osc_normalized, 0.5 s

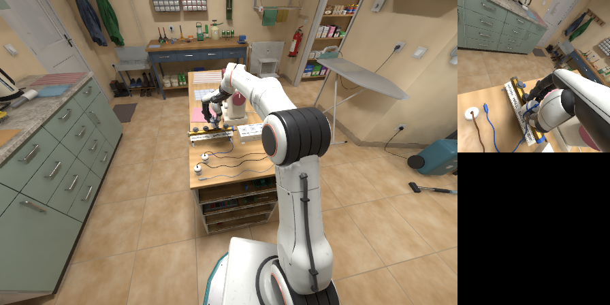R 694 360 191, 1 -1 -100, 54 84 -1, 29, tips 22 40 176, 35 89 178, 9 91 178, -14 61 79, -31 59 72. Camera 20 170 686, 67 10 -74, 16 -99 0

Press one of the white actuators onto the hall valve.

[0.141, 0.326, -0.062, 0.003, 0.009, 0.325, 0.80, 0.000, 0.000, 0.000, 0.000, 0.000, 0.000, 0.000, 0.000, 0.000, 0.000, 0.000, 0.000, 0.000, 0.000, 0.000]
